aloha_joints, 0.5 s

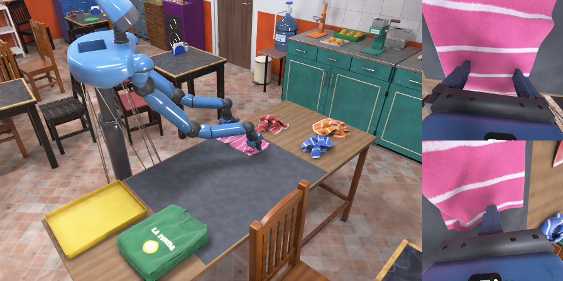R joints 14 33 59 16 -69 54, 710 -317 817, 45 15 -88, 83 29 47, 0. L joints -29 43 45 0 -89 137, 598 -70 814, 0 0 -100, -95 -31 0, 94. Torso joints 657. Base. Camera -120 -1742 1981, 28 78 -56, 93 -36 -3
[-0.502, 0.752, 0.793, 0.004, -1.545, 2.388, 1.00, 0.248, 0.574, 1.038, 0.277, -1.200, 0.947, 0.00, 0.657, 0.000, 0.000, 0.000]

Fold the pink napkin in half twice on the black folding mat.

[-0.512, 0.748, 0.798, 0.004, -1.545, 2.409, 1.00, 0.257, 0.563, 1.060, 0.277, -1.216, 0.942, 0.00, 0.657, 0.000, 0.000, 0.001]
